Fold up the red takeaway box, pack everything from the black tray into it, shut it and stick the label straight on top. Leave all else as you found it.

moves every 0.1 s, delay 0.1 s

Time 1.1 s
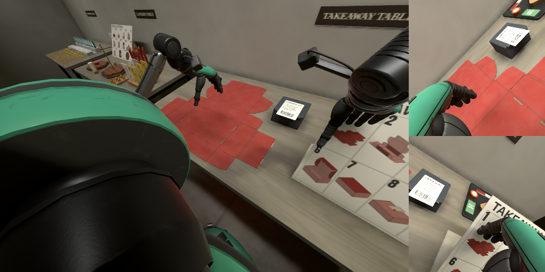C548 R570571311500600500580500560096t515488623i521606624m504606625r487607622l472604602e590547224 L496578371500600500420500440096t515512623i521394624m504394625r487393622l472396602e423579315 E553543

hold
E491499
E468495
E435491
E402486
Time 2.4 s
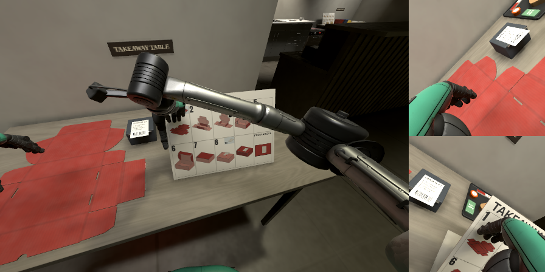C543 R472573334500600500495500600096t515488623i521606624m504606625r487607622l472604602e555549302 L381579305500600500505500400096t515512623i521394624m504394625r487393622l472396602e387580213 E496535

hold
hold
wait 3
B499502501
B498507502
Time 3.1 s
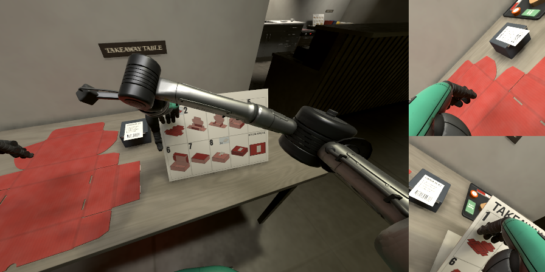C543 R469573333500600500493500600096t515488623i521606624m504606625r487607622l472604602e554549303 L379579302500600500507500400096t515512623i521394624m504394625r487393622l472396602e387580211 E495535

B497512504
B495517506
B494522507
L499500499 B493527508
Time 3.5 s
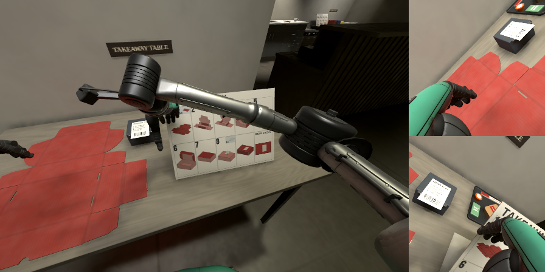C543 R469573333500600500493500600096t515488623i521606624m504606625r487607622l472604602e555549303 L379579302500600500507500400096t515512623i521394624m504394625r487393622l472396602e388580212 E495535

B491531510
B489535512
B489538513
B488542514
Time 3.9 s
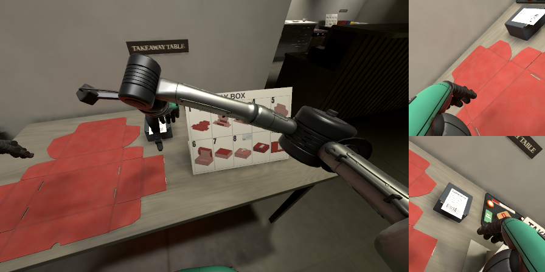C543 R469573333500600500493500600096t515488623i521606624m504606625r487607622l472604602e556549303 L379579302500600500507500400096t515512623i521394624m504394625r487393622l472396602e389580212 E495535

B487545515
B486546515
B486547516
B486549517
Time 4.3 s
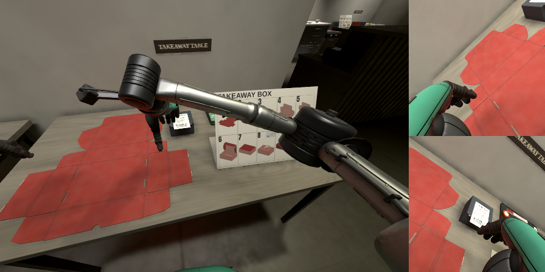C543 R470573333500600500493500600096t515488623i521606624m504606625r487607622l472604602e557549304 L379579302500600500507500400096t515512623i521394624m504394625r487393622l472396602e390580213 E495535

B486550517
B485549516
B485549516
B486548516
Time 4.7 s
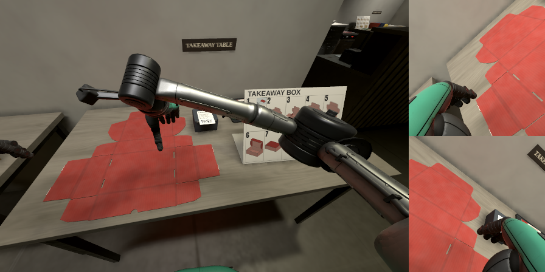C543 R470573333500600500493500600096t515488623i521606624m504606625r487607622l472604602e557549304 L379580302500600500507500400096t515512623i521394624m504394625r487393622l472396602e390580213 E495535

B487545515
B488543514
B489540513
B489537512
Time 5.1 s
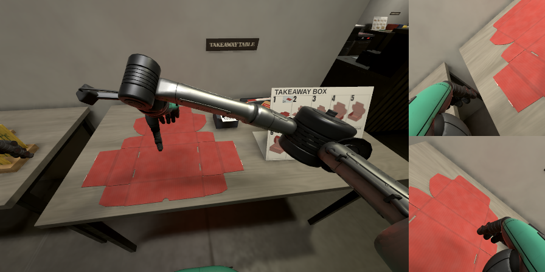C543 R469573333500600500493500600096t515488623i521606624m504606625r487607622l472604602e556549304 L379579302500600500507500400096t515512623i521394624m504394625r487393622l472396602e389581212 E495535

B490533511
B492529510
B493525509
B494520507
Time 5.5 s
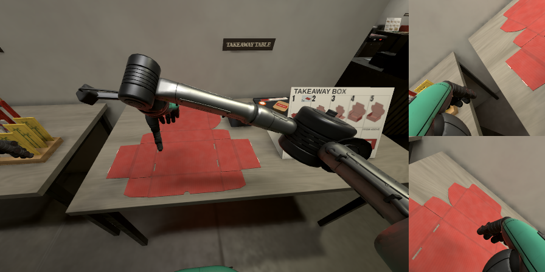C543 R470573333500600500493500600096t515488623i521606624m504606625r487607622l472604602e554549303 L379579302500600500507500400096t515512623i521394624m504394625r487393622l472396602e387581211 E495535

B496515505
R502499500 B498510503
hold
hold
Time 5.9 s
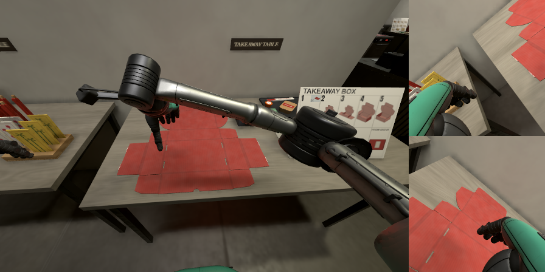C543 R470573333500600500493500600096t515488623i521606624m504606625r487607622l472604602e554549303 L379580302500600500507500400096t515512623i521394624m504394625r487393622l472396602e388581211 E495535

hold
hold
hold
hold
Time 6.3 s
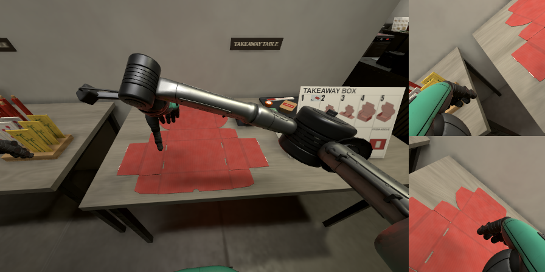C543 R470573333500600500493500600096t515488623i521606624m504606625r487607622l472604602e554549303 L379579302500600500507500400096t515512623i521394624m504394625r487393622l472396602e387580211 E495535

hold
R499502498499499501500
R496505496497497503500
R492508494495496504500e503503499
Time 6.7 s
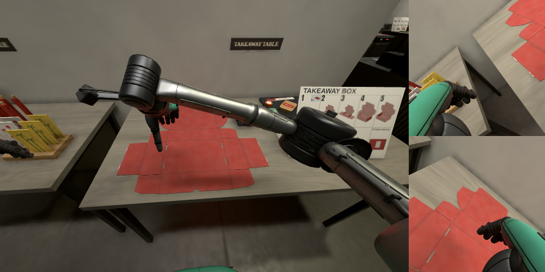C543 R468574332498600498491502600096t515488623i521606624m504606625r487607622l472604602e554550303 L379579302500600500507500400096t515512623i521394624m504394625r487393622l472396602e387580211 E495535

R490511491493495505500
R488513488492494507500e505506499
R485514484490492510500e507508499
R483514481488492512500e507509498
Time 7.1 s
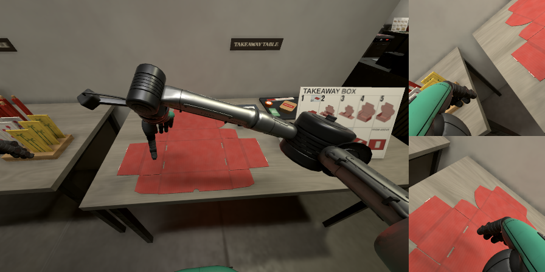C543 R463580326488598485480512597096t515488623i521606624m504606625r487607622l472604602e556552303 L379579302500600500507500400096t515512623i521394624m504394625r487393622l472396602e387580211 E495535

R481514477486492514500e508511497
R480512474484491516500e509512496
R479509471482492518500e510514495
R478504469481493520500e510514495
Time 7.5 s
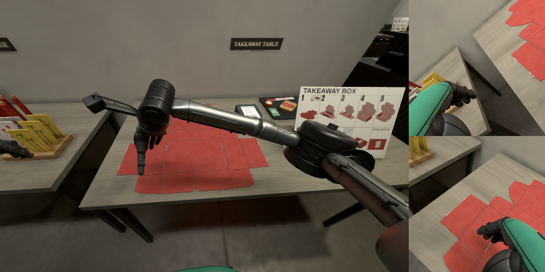C543 R454584316473589464466526590096t515488623i521606624m504606625r487607622l472604602e558556301 L379579302500600500507500400096t515512623i521394624m504394625r487393622l472396602e387581211 E495535

R479500469479495522500e511516494
R480494470477497524500e512517493
R481486473475499526500e513517491
R484480479474502528500e514517490
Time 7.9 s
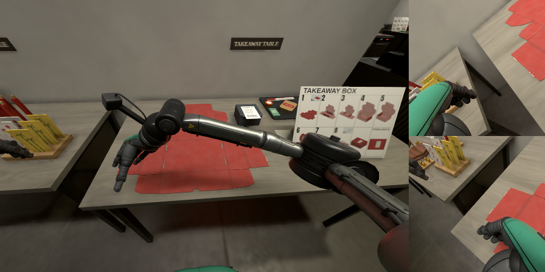C543 R443581301447554435447539575096t515488623i521606624m504606625r487607622l472604602e564564298 L379579302500600500507500400096t515512623i521394624m504394625r487393622l472396602e387580211 E495535

R488476487473506528500e515517489
R492473497471510528500e515518488
R497472509470514528500e515518487
R503474522469518527500e515518486
